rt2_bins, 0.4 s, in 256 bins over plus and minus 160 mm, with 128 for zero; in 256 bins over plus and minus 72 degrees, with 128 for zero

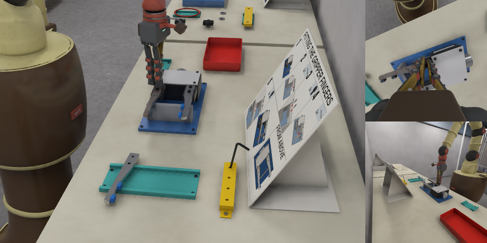R 445 71 91, 0 0 -100, 8 100 0, 8. Base. Camera 984 -1097 691, -32 80 -50, 93 36 -1

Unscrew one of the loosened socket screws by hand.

0 128 128 128 128 128 128 228 128 128 128
